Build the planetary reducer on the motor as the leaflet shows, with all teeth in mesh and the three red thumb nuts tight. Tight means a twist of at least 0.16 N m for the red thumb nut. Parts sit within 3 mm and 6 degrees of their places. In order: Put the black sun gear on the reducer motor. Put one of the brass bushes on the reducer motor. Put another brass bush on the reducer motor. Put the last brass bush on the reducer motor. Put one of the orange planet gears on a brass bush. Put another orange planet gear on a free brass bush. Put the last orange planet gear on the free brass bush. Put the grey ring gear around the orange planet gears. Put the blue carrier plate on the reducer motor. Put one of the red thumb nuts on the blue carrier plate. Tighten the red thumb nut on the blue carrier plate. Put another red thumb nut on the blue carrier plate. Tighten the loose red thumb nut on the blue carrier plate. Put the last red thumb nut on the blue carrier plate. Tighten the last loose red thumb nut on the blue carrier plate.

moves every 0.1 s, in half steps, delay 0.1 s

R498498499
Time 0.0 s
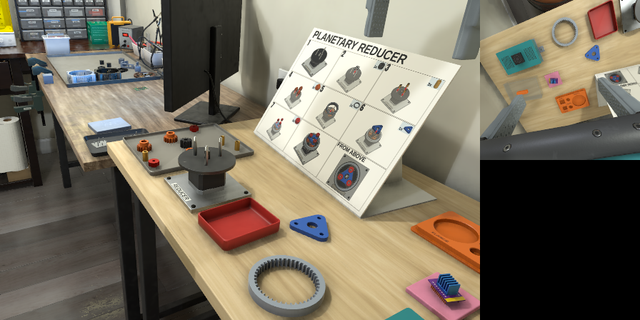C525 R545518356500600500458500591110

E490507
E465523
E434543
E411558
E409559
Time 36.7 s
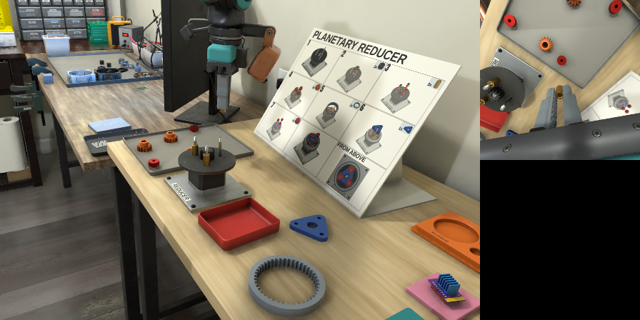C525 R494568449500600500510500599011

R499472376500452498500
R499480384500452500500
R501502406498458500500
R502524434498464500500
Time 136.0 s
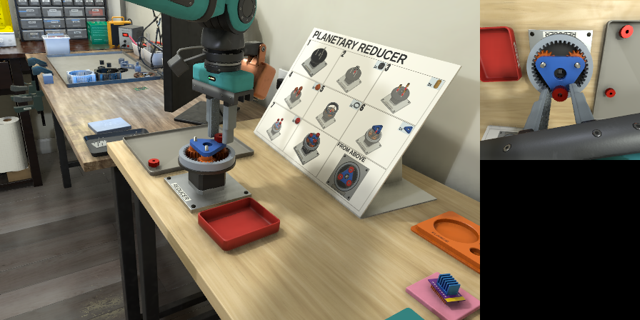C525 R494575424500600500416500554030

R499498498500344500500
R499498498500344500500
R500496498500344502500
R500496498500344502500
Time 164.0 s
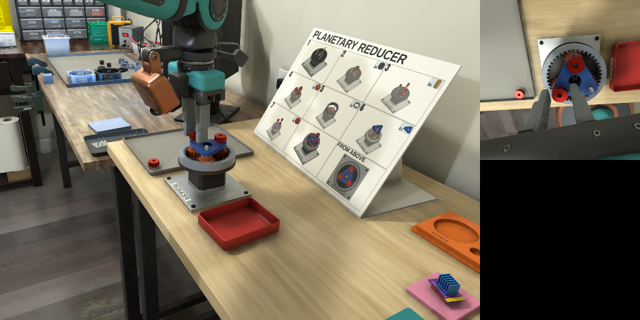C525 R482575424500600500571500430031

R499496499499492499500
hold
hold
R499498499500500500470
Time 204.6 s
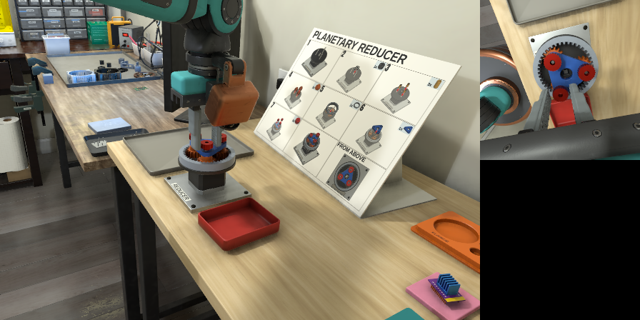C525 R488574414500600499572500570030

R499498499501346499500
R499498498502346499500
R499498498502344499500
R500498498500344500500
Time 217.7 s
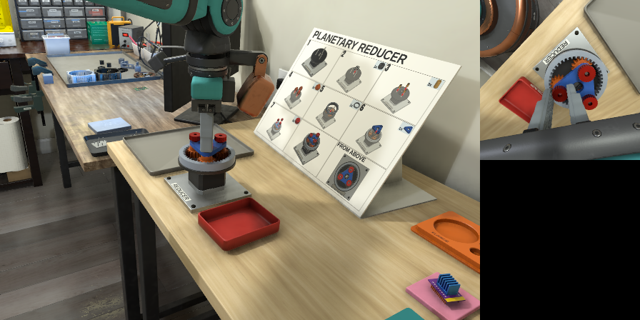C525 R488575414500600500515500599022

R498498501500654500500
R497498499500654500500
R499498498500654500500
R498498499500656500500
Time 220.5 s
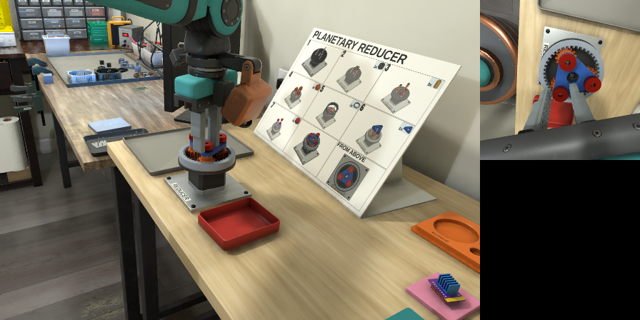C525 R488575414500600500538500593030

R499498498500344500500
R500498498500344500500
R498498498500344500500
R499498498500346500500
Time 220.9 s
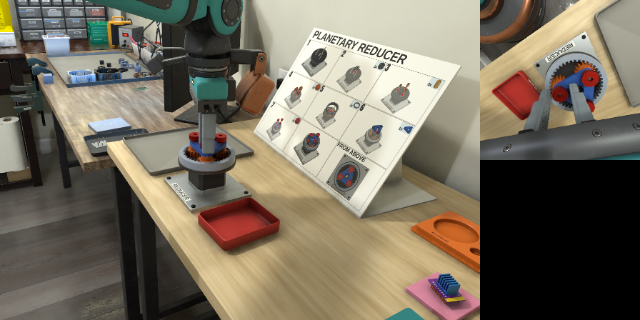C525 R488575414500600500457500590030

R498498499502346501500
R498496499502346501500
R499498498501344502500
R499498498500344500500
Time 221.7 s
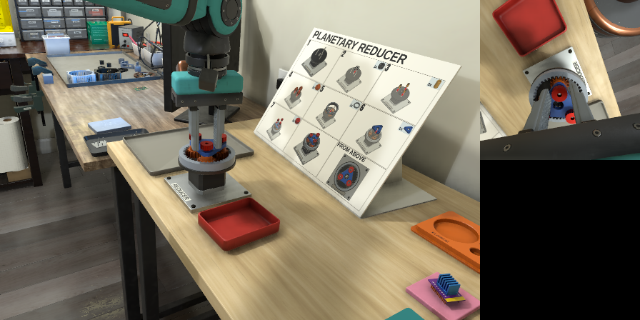C525 R488575414500600500414500449030

R498498499500346500500
R499498499500346500500
R499498498500346500500
R499498498500344500500
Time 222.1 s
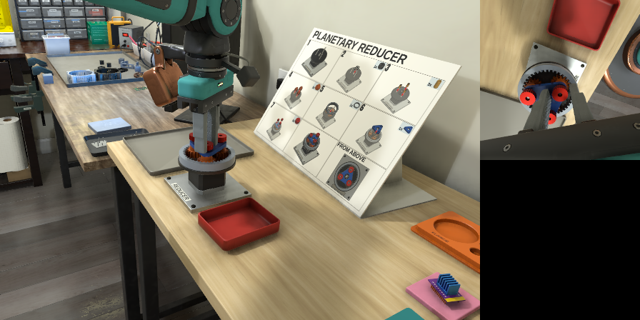C525 R488575414500600500480500402030

R500498498500344500500
R498498498500352500500
R498498498500390500500
hold
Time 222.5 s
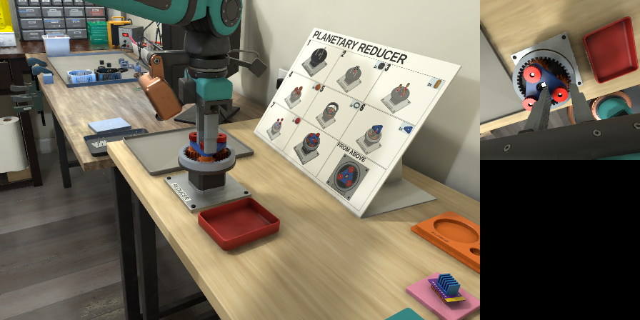C525 R488575414500600500555500416030

hold
hold
hold
hold
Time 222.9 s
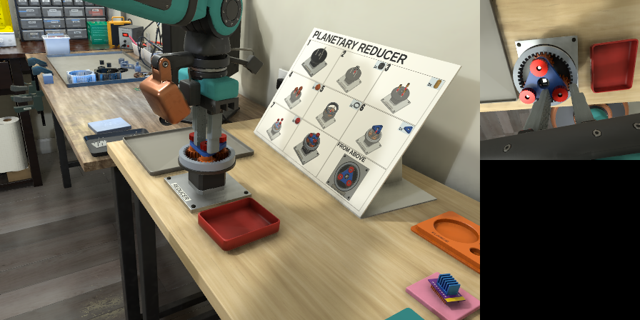C525 R488575414500600500564500423030

R498498499500500500470
hold
hold
hold
R498498499500508500500
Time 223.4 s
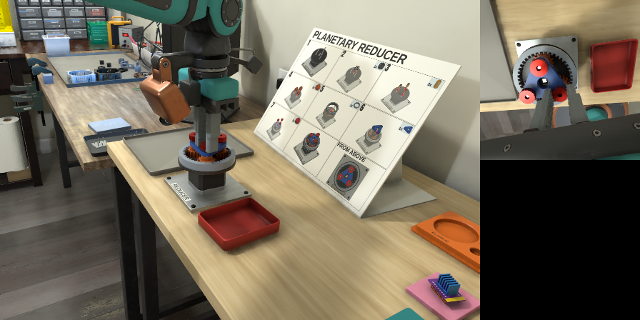C525 R488575414500600500564500423022

R498498499500546500500
R498498499500592500500
R498498499498630499500
R498498499500648500500
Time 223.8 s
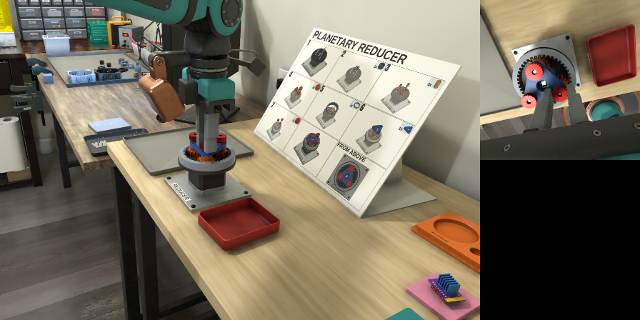C525 R488575414500600500533500406022

R498498499500652500500
R498498500500654500500
R498498500500656500500
R498498499500656500500
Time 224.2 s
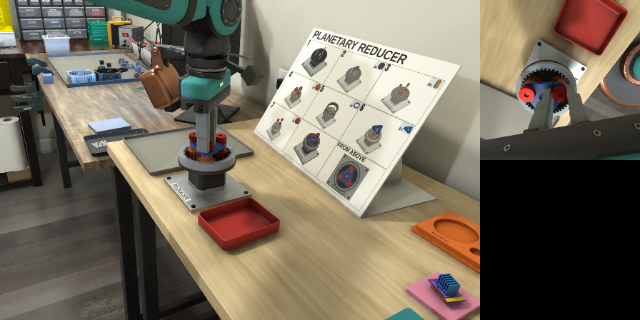C525 R488575414500600500453500412022

R499498498500656500500
R499498498500656500500
R498498499500656500500
R498498499502656501500
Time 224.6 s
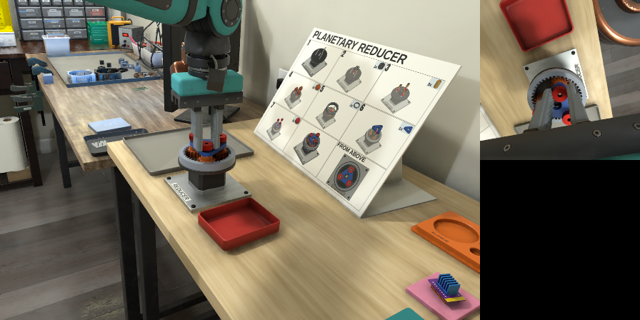C525 R488575414500600500403500475022

R498498500502656500500
R498498498502656500500
R498498498500656500500
R497498499500656500500
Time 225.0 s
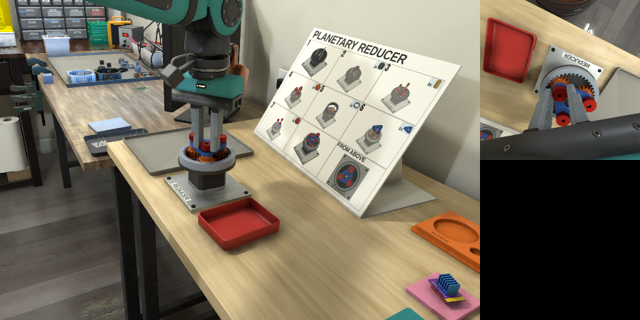C525 R488575414500600500417500555022

R497498499500656500500
R497498500500656500500
R497498501500656500500
R496498499500656500500
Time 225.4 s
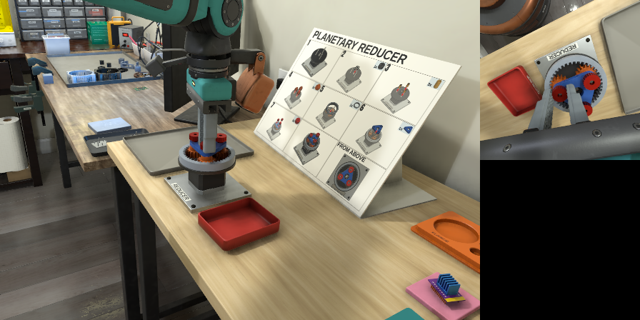C525 R488575414500600500485500599022

R496498499500658500500
R498498498500658500500
R498496499500656500500
R497496499500656500500
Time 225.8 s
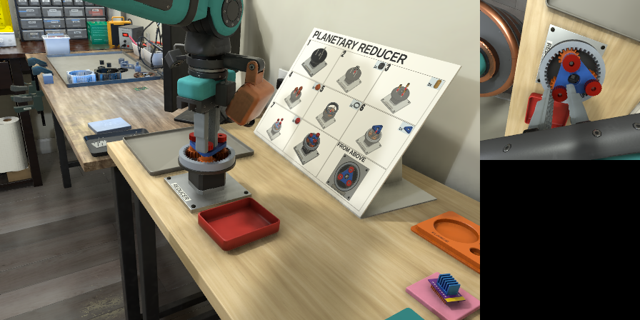C525 R488575414500600500563500578022

R497496500500656500500
R498496499500650500500
R499498497500612500500
R499498498500568500500
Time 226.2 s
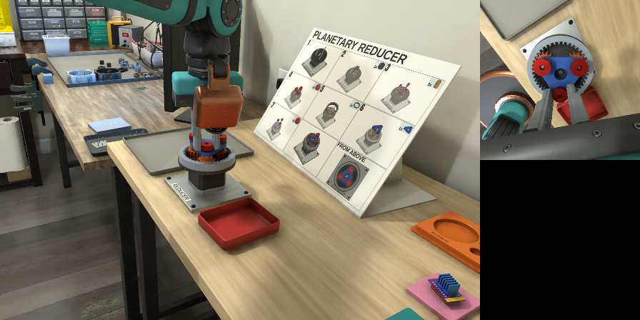C525 R488575414500600500599500511022

hold
hold
hold
hold
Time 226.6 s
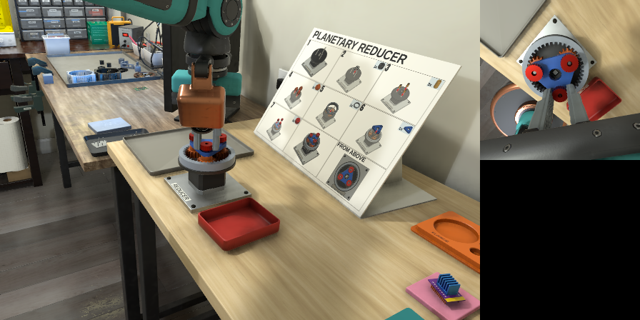C525 R488575414500600500600500498022

R498498498500544500500
R498498498500580500500
R498498498500582500500
R498498498500556500500
hold
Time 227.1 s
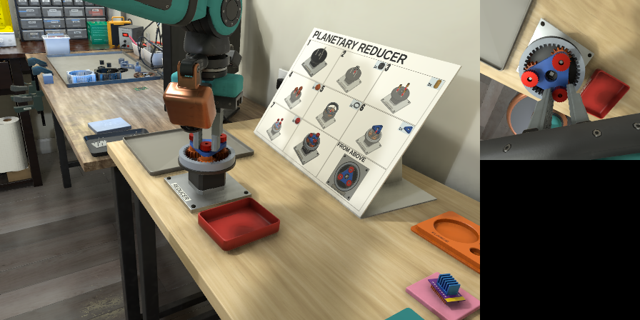C525 R488575414501600500594499466022

hold
hold
hold
R497498499501500502516
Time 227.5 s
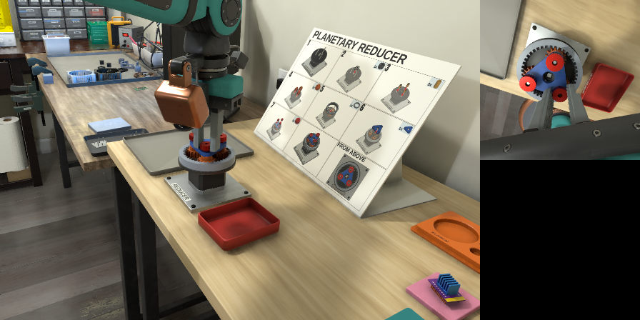C525 R488575414501600500592499460022

hold
hold
hold
R499492498
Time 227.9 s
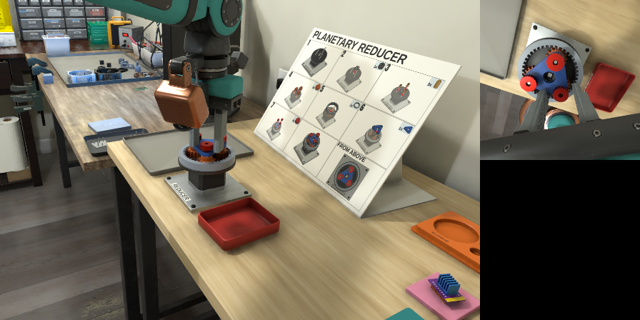C525 R488575414500600500592500460038

R498466496
R500432496
R500398496
R501380497
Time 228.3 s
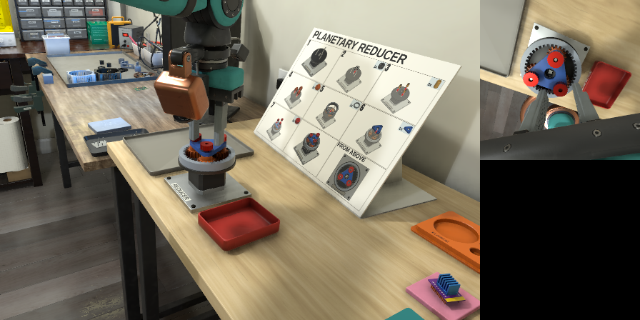C525 R488568414500600500592500460038

R499384498
R499398498
R497430499
hold
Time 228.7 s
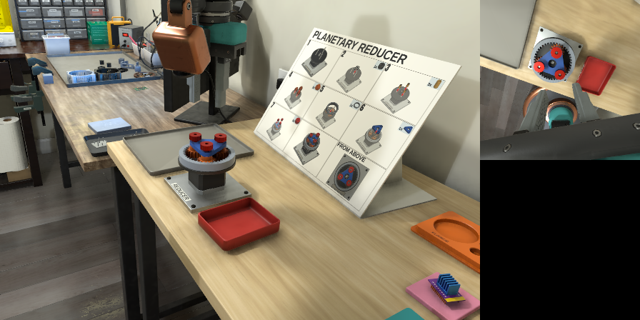C525 R488551414500600500592500460038

hold
hold
hold
hold
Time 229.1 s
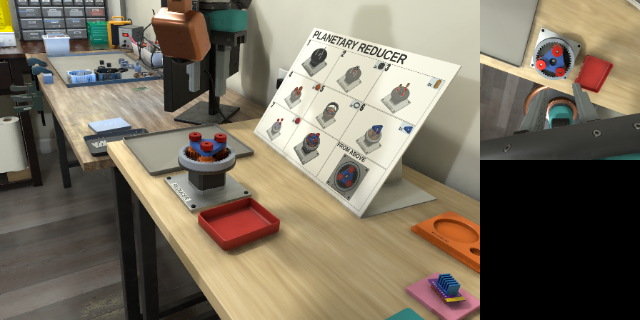C525 R488550414500600500592500460038

hold
hold
hold
hold
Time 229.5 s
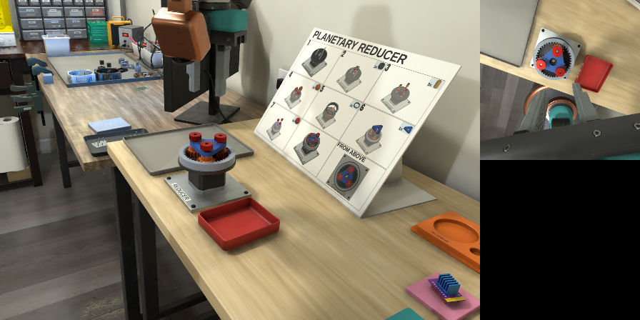C525 R488550414500600500592500460038

hold
hold
hold
hold
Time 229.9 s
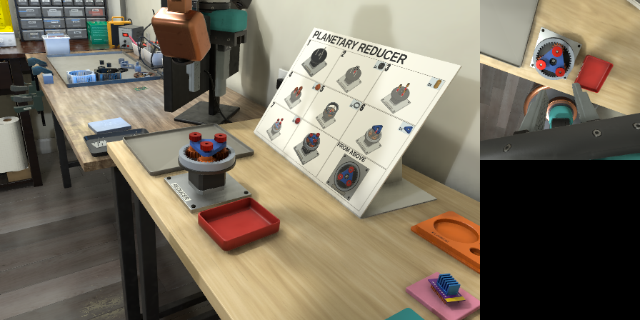C525 R488550414500600500592500460038

done
